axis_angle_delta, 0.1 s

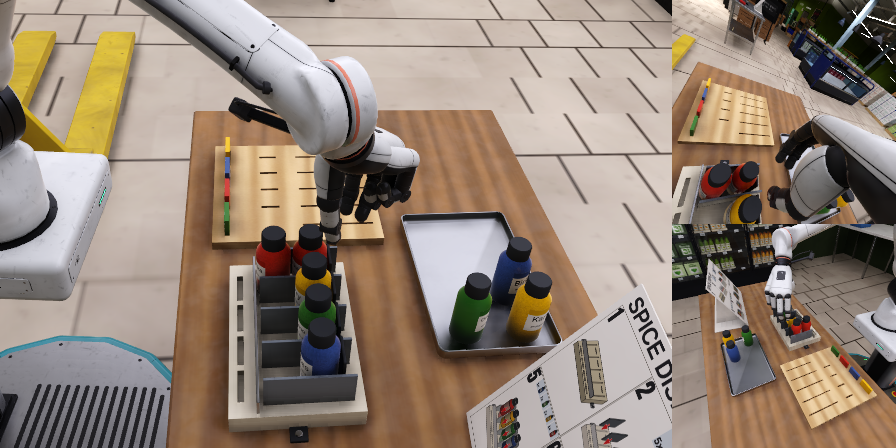R 591 -103 1024, -3 1 -100, 47 88 0, 41, tips 22 35 177, 33 97 178, 9 97 177, -14 57 94, -30 56 84. Base. Camera 534 -839 1644, 5 76 -65, 100 -1 6

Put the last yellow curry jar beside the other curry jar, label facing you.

position: 3.8 -0.5 -0.2; rotation: -0.02 -0.11 -0.99 9.6; gripper: 4.1; thumb: 0.0 0.0 0.0; index: 0.0 0.0 0.0; middle: 0.0 0.0 0.0; ring: 0.0 0.0 0.0; little: 0.0 0.0 0.0
